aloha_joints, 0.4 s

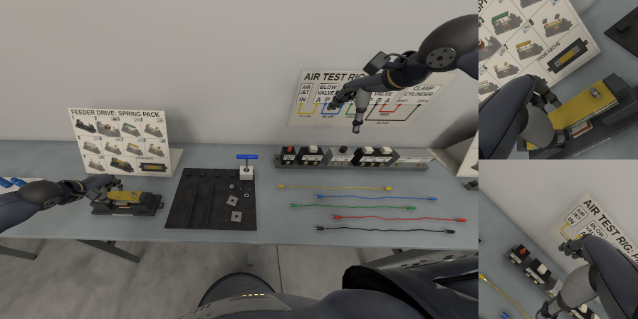R joints 2 111 11 117 95 -60 34, 468 -380 357, 0 0 -100, 100 0 0, 96, tips 15 -12 123, 21 106 124, 4 106 125, -13 107 122, -28 104 102. L joints 69 81 -92 108 60 -34 30, 506 387 84, 3 -1 -100, -98 20 -3, 22, tips 15 -21 124, 15 -71 126, 6 -45 63, -10 -43 56, -22 -42 51. Torso joints 767. Base. Camera 128 -14 620, 65 -12 -75, -18 -98 0
[1.206, 1.412, -1.601, 1.884, 1.044, -0.590, 0.526, 0.23, 0.015, -0.021, 0.124, 0.015, -0.071, 0.126, 0.006, -0.045, 0.063, -0.010, -0.043, 0.056, -0.022, -0.042, 0.051, 0.043, 1.942, 0.190, 2.048, 1.660, -1.045, 0.600, 1.00, 0.015, -0.012, 0.123, 0.021, 0.106, 0.124, 0.004, 0.106, 0.125, -0.013, 0.107, 0.122, -0.028, 0.104, 0.102, 0.767, 0.000, 0.000, 0.000]

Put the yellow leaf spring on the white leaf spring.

[1.206, 1.412, -1.601, 1.885, 1.044, -0.591, 0.527, 0.33, 0.015, -0.013, 0.124, 0.015, -0.079, 0.126, 0.006, -0.044, 0.068, -0.010, -0.041, 0.060, -0.022, -0.040, 0.055, 0.043, 1.942, 0.190, 2.048, 1.660, -1.045, 0.600, 1.00, 0.015, -0.012, 0.123, 0.021, 0.106, 0.124, 0.004, 0.106, 0.125, -0.013, 0.107, 0.122, -0.028, 0.104, 0.102, 0.767, 0.000, 0.000, 0.000]
